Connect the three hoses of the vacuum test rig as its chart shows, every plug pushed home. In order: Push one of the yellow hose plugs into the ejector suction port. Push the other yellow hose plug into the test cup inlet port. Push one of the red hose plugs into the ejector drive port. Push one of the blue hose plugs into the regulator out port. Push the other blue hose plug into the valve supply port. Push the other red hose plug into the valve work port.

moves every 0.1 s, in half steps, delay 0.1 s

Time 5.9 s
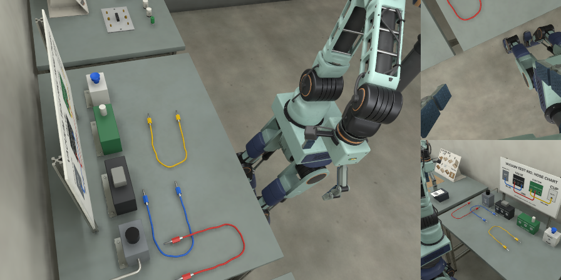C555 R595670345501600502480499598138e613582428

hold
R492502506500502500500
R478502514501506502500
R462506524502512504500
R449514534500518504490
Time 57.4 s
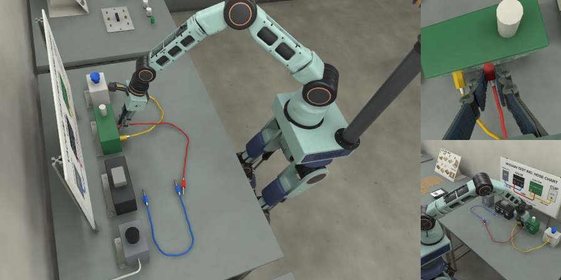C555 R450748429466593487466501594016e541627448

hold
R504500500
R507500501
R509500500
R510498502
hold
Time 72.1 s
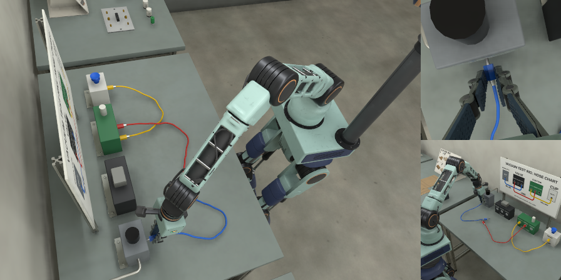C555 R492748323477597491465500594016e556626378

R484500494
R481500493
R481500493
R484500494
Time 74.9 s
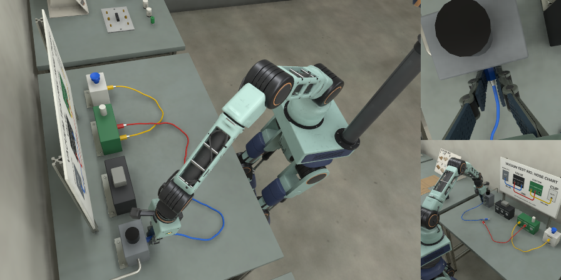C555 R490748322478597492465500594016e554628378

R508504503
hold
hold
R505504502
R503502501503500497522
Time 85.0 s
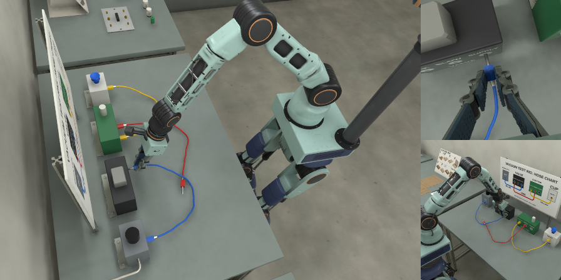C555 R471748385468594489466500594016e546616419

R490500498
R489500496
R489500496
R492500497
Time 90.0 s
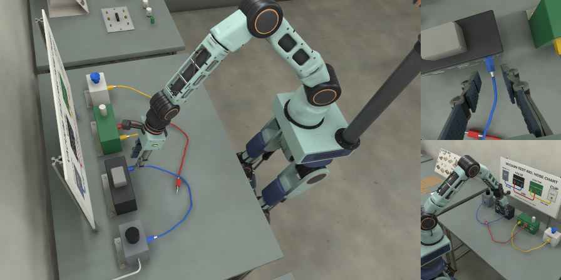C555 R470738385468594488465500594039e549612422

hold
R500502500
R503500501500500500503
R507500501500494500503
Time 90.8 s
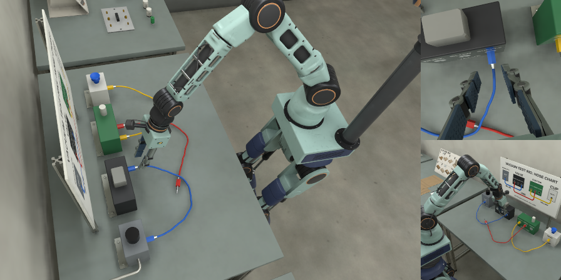C555 R475737385471595486456499590036e550610425

R542500501502466495500
R544502500504464494500
R542502501504464494500
R543502498504464494500
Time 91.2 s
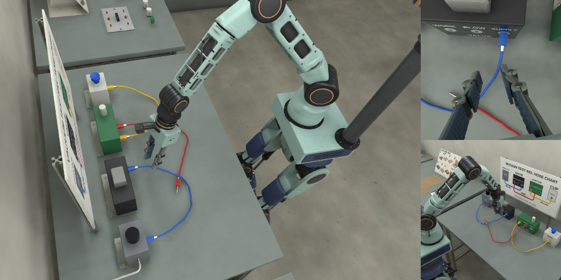C555 R484737385479596482434499575035e551609433

R542502496502464495496e499508538
R540506497503464497500
R538508496503464497495
R540512491503464497500
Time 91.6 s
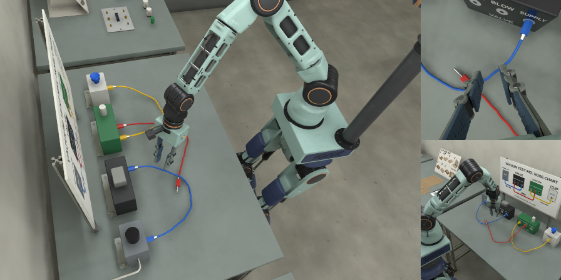C555 R493738385487597480416499554030e552610440

R539516489502466499500
R538522487502464499500
R538526487502464499500
R532526488502468499500
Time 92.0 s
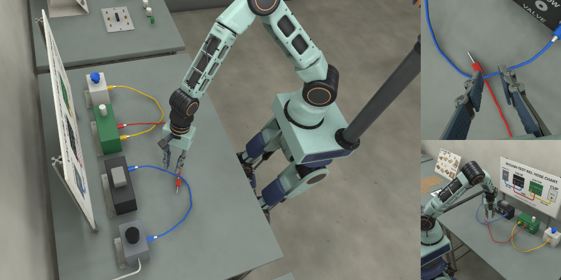C555 R501742382493598479404500529030e550613443

R526522486501472497497
R519518489501480497500
R512514492502486499500
R509508496
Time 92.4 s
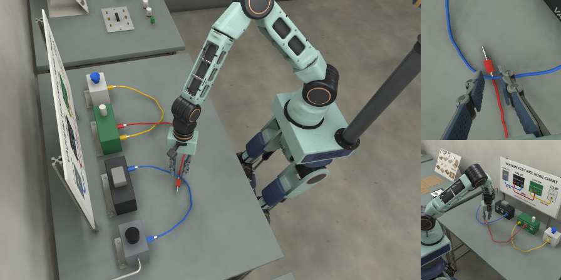C555 R506747380498598479401500510026e547616443

R504502498500498500500
hold
hold
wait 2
R499502498
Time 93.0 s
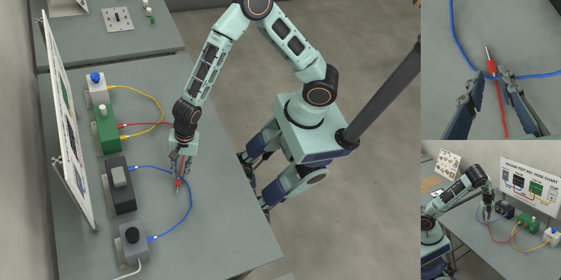C555 R507747379499598480400500508027e547617443

R498506496
R499508494500502500500
R499508492
R499510492
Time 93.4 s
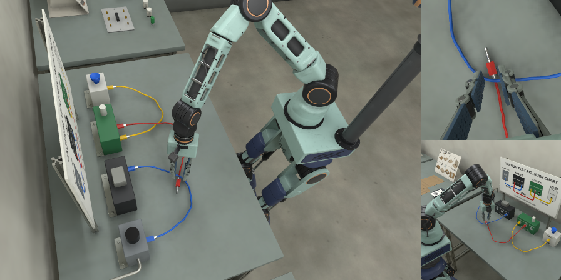C555 R507749378499598479400500509027e546617442

R499510494
R500510496
R500510496
R499510494
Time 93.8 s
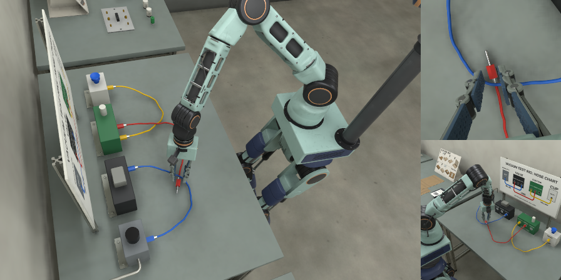C555 R507751377499598480400501509027e544619440

R498510495
R498510496
R500510496
R500510496
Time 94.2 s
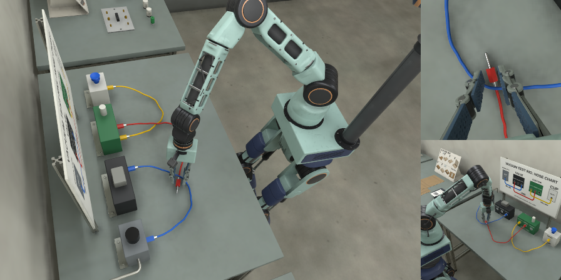C555 R507753376499598480400500509027e543620439

R500510496
R499510498
R499510498
R501510497
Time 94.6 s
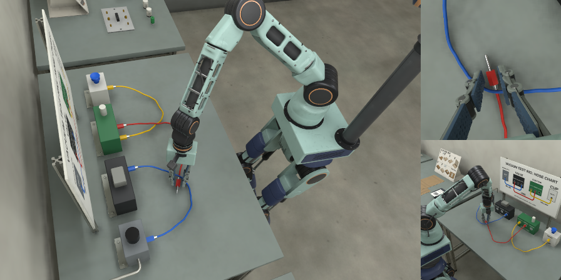C555 R507755375499598480400500509027e542622438

R502510499
R501510502
R499508503
R498504505
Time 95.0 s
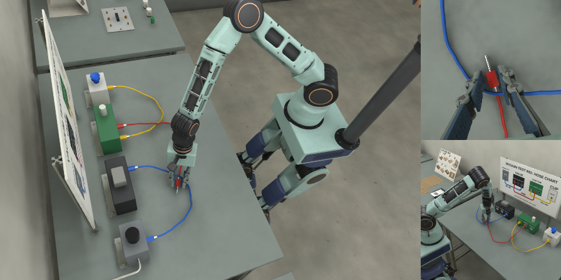C555 R507758375499598480400500509027e541623437

R501502508
R503502512
R502500510
hold
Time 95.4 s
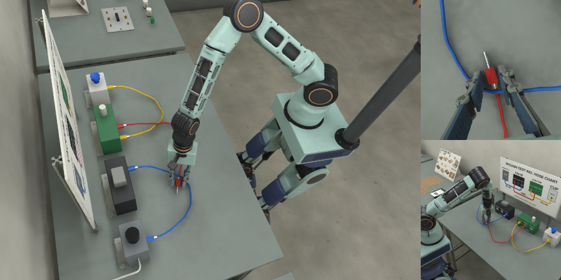C555 R507758377499598480400500509027e541623438

hold
R500500500500502500474
hold
R500500500500500500500
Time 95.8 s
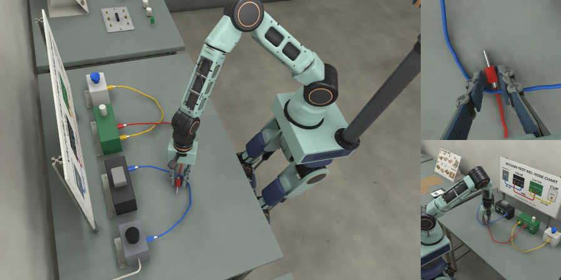C555 R507758377498598479400500510024e541623438

hold
hold
hold
hold
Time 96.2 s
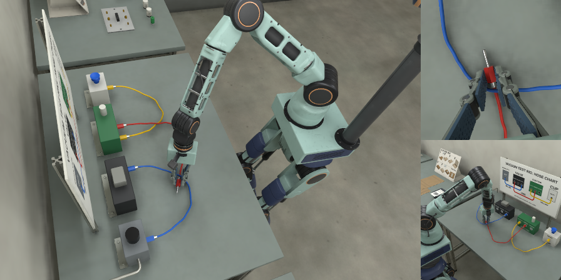C555 R507758377498598479400500510017e541623438

hold
R499498492500504500500
R495494480500510500500e499498487
R493488470500516500500
R491486465500522500500
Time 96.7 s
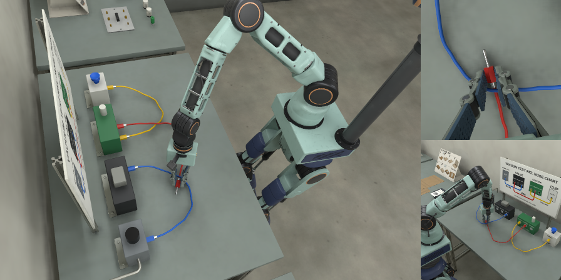C555 R506757375498598479401500513017e541622437

R488486468500526500500
R487486475501530502500
R485486481501532502500
R484488483500532500500
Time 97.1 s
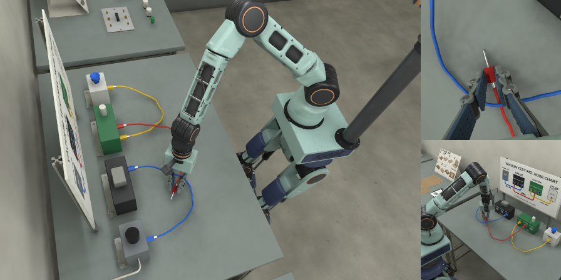C555 R504754368494598480405500532017e543619428

R483490486500532500500
R482492489500532500500
R482492489500532500500
R480492489500532500500
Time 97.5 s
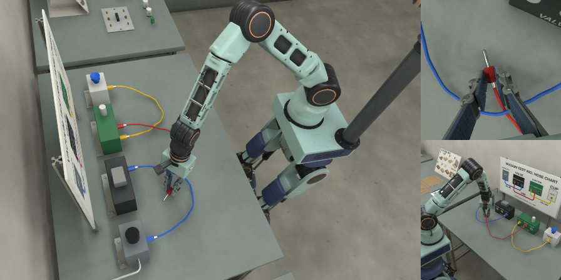C555 R500752365489598483416500554017e545617421

R478492490501532502500
R477490493501532502500
R478490495500532500500
R476488496500532500500
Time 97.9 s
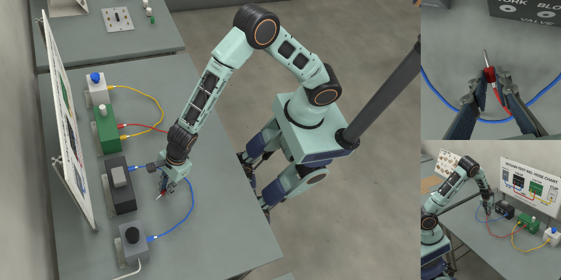C555 R496750363485598486432500573017e547616414

R475490494500532500500
R474490492500532500500
R473494493500528500500
R471498494501524502500
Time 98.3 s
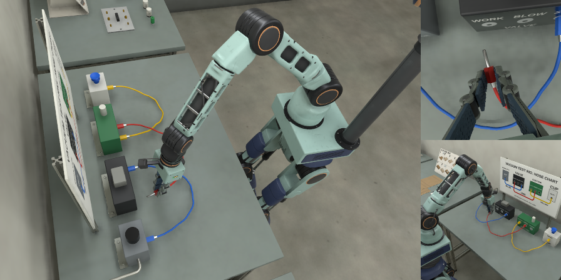C555 R490748362482598490452500588017e548616409

R474500492499518503500
R480500494500510500500
R489502496500504500500
hold
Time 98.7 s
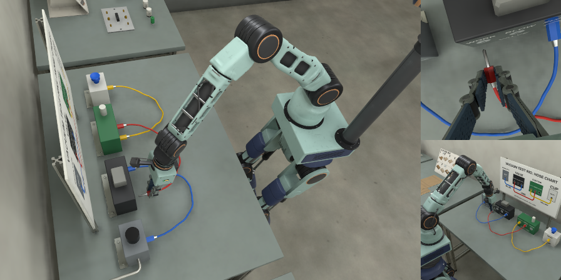C555 R485748361481598493464500593017e547618405

hold
R500498500
hold
hold
hold
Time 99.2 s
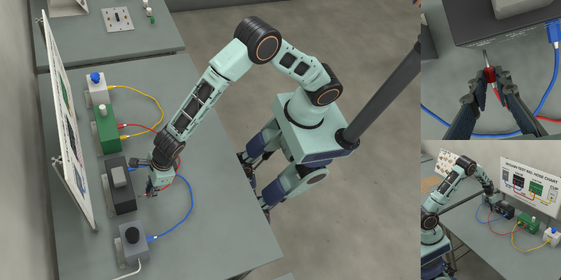C555 R484748360480598492465500594017e547618405

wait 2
R498498501
R495498502
hold
R496500500
R495500498
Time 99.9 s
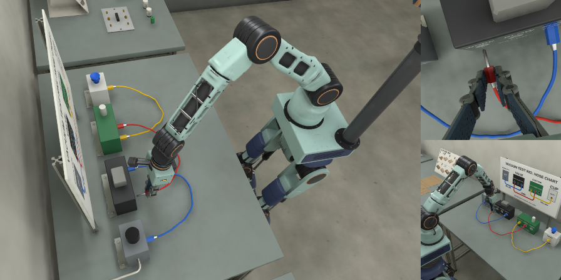C555 R483748361480598492465500594017e547618405

R495500498
R492500497
R492500497
R494500496
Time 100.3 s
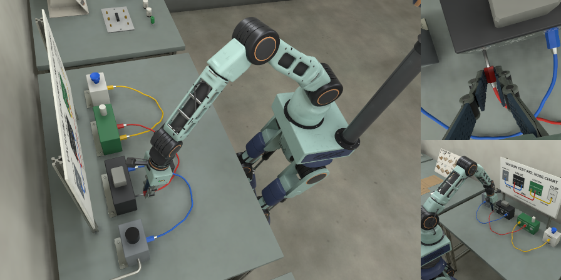C555 R482748360480598493465500594017e546620405

R494500496
R494500496500502500500
R492500497
R492500497
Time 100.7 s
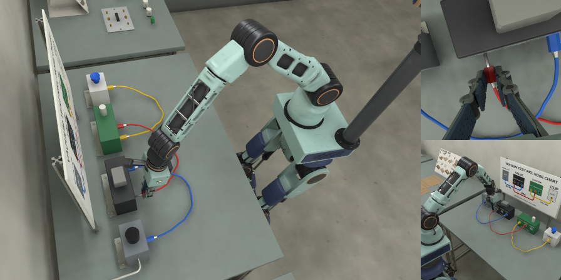C555 R480748360481598493465500594017e546620405

R492500497
R492498497
R489498496
R488500497
